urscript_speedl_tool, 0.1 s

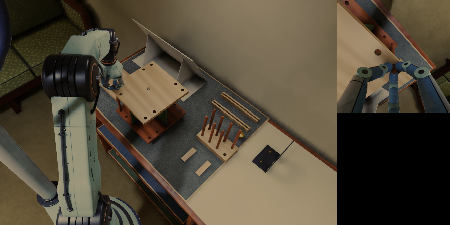R -229 812 678, -4 100 2, -85 -4 52, 8, tips 0 -12 147, 11 6 148, -10 6 148. Base. Camera 1876, 0 83 56, 100 0 0

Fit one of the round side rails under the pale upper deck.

speedl(in_tool([0.000, 0.000, 0.000, 0.00, 0.00, 0.00]), a=5)
rq_move(233)
set_thumb([0.000, -0.020, 0.000])
set_index([0.025, 0.013, -0.001])
set_middle([-0.024, 0.013, -0.002])
set_base([0.000, 0.000, 0.00])
